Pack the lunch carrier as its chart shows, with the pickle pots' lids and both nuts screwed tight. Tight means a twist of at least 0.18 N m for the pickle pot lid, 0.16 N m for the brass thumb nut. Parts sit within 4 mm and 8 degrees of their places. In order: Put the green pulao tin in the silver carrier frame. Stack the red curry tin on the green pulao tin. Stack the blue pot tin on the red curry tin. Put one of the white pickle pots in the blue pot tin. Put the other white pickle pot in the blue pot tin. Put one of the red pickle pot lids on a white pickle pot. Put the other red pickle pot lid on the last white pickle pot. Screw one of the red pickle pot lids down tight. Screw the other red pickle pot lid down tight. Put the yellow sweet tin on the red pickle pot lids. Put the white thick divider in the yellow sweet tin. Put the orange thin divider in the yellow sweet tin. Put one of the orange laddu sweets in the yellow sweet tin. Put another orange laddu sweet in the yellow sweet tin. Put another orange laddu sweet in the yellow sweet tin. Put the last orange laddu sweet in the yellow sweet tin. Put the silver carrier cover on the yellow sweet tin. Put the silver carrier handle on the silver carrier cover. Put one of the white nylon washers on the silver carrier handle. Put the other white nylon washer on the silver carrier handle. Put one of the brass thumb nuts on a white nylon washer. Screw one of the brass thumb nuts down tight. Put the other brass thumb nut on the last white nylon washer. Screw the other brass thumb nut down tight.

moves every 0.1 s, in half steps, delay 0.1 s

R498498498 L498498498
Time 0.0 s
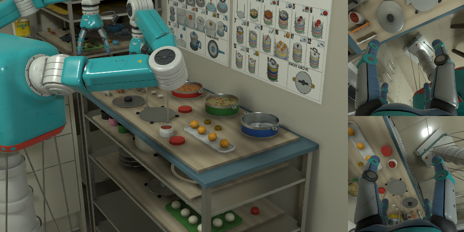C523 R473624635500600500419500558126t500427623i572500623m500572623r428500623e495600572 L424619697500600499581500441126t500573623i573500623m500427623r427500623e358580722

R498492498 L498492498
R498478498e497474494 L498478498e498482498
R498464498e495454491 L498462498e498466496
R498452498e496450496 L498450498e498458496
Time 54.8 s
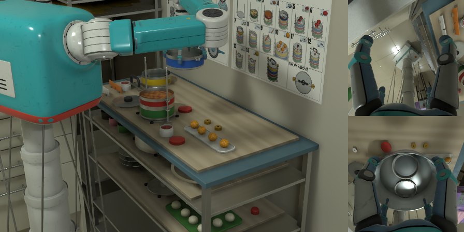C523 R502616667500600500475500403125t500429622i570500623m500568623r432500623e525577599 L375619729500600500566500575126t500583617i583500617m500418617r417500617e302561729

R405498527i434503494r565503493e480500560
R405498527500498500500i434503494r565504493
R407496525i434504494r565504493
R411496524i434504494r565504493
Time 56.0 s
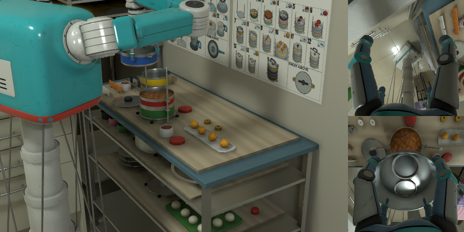C523 R467617678500600500476500403125t500429622i570500623m500568623r432500623e514577624 L375620729500600500566500575126t500583617i583500617m500418617r417500617e302561729

Ri434504494m499436493r565504493
Ri434504494m499436493r565504493
Ri434504494m499436493r565504493
Rt500534504i434504494m499436493r565504493
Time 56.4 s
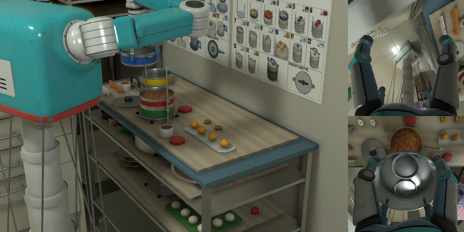C523 R467617678500600500476500403125t500429622i570500623m500568623r432500623e514577624 L375620729500600500566500575126t500583617i583500617m500418617r417500617e302561729

Ri434504494m499436493r565504493
Ri434504494m499437493r565504493
Ri434504493m499437493r565504492
Ri434504493m499437493r565504492
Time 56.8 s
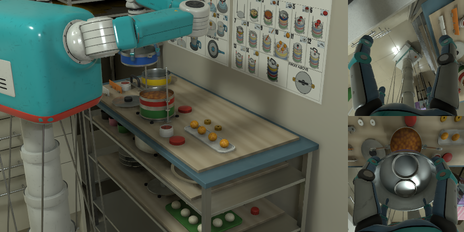C523 R467617678500600500476500403125t500429622i570500623m500568623r432500623e514577624 L375620729500600500566500575126t500583617i583500617m500418617r417500617e302561729

Ri434504493m499437493r565504492
Ri434504493m499437493r565504492
Ri434504493m499437493r565504492
R508500503i434504493m499437493r565505492
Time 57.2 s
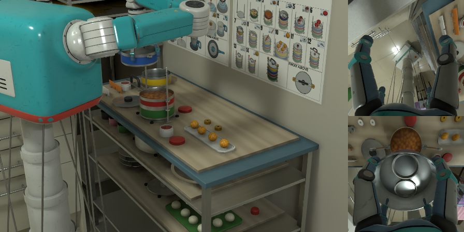C523 R467617678500600500476500403125t500429622i570500623m500568623r432500623e514577624 L375620729500600500566500575126t500583617i583500617m500418617r417500617e302561729

R525508512500498500500i434505493m499437493r565505492
R540514522i434505493m499437493r565505492
R548518527i434505493m499437493r565505492
R546522526i434505493m499437493r565505492
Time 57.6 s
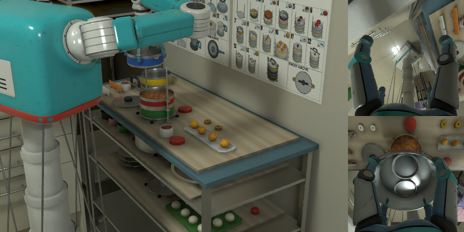C523 R475621682500600500477500403125t500429622i570500623m500568623r432500623e515579623 L375620729500600500566500575126t500583617i583500617m500418617r417500617e302561729

R538526522i434505493m499437493r565505492
R525530514i434505493m499437493r565505492
R510532505i434505493m499437493r565505492
R500528498i434505493m499437493r565505492
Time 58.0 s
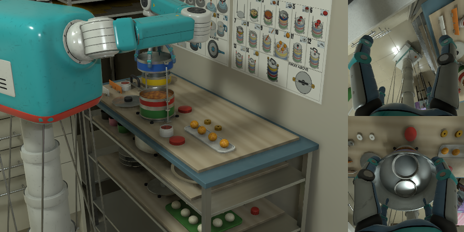C523 R481628686500600500477500403125t500429622i570500623m500568623r432500623e515583622 L375620729500600500566500575126t500583617i583500617m500418617r417500617e302561729

R498520498i434505493m499437493r565505492
R498522498i434505493m499437493r565505492
R498532498i434505493m499437493r565505492
R498548498i434505493m499437493r565505492
